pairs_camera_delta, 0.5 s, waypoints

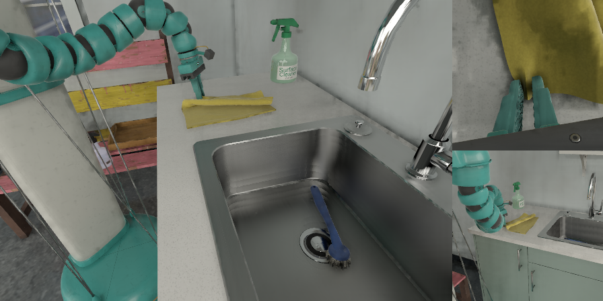R -94 -202 863, 22 82 52, -27 57 -78, 12. Camera 510, -5 -82 -57

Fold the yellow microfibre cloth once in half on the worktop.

position x=-1 y=+3 z=-2 grip=-6
